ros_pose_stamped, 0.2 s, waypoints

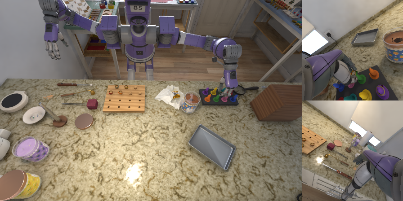R 297 -437 207, 0 0 -100, 99 -12 0, 96, tips 15 -12 123, 21 106 124, 4 106 125, -13 107 122. L 535 471 97, 0 0 -100, -99 -12 0, 14, tips 14 -32 124, 24 -61 125, 7 -62 125, -10 -43 56. Base. Camera 1003 16 694, -57 6 -82, 5 100 4
right_pose: {position: {x: 0.2973, y: -0.4373, z: 0.2069}, orientation: {x: 0.749, y: 0.663, z: 0.003, w: 0.000}}
right_gripper: {position: 0.0960}
right_thumb: {thumb_x: 0.0150, thumb_y: -0.0120, thumb_z: 0.1231}
right_index: {index_x: 0.0211, index_y: 0.1057, index_z: 0.1242}
right_middle: {middle_x: 0.0040, middle_y: 0.1063, middle_z: 0.1253}
right_ring: {ring_x: -0.0125, ring_y: 0.1067, ring_z: 0.1216}
left_pose: {position: {x: 0.5353, y: 0.4706, z: 0.0970}, orientation: {x: -0.750, y: 0.662, z: -0.001, w: 0.001}}
left_gripper: {position: 0.0143}
left_thumb: {thumb_x: 0.0140, thumb_y: -0.0318, thumb_z: 0.1240}
left_index: {index_x: 0.0237, index_y: -0.0606, index_z: 0.1254}
left_middle: {middle_x: 0.0068, middle_y: -0.0616, middle_z: 0.1253}
left_ring: {ring_x: -0.0099, ring_y: -0.0431, ring_z: 0.0556}
base: {forward: 0.0000, left: 0.0000, turn_left: 0.000}

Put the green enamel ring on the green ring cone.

right_pose: {position: {x: 0.2972, y: -0.4372, z: 0.2066}, orientation: {x: 0.744, y: 0.668, z: 0.001, w: -0.001}}
right_thumb: {thumb_x: 0.0149, thumb_y: -0.0119, thumb_z: 0.1231}
left_pose: {position: {x: 0.5353, y: 0.4708, z: 0.0705}, orientation: {x: -0.750, y: 0.662, z: -0.001, w: 0.001}}
left_gripper: {position: 0.0013}
left_thumb: {thumb_x: 0.0153, thumb_y: -0.0420, thumb_z: 0.1212}
left_index: {index_x: 0.0233, index_y: -0.0548, index_z: 0.1238}
left_middle: {middle_x: 0.0067, middle_y: -0.0570, middle_z: 0.1236}
left_ring: {ring_x: -0.0098, ring_y: -0.0427, ring_z: 0.0560}
base: {forward: 0.0002, left: -0.0003, turn_left: 0.000}
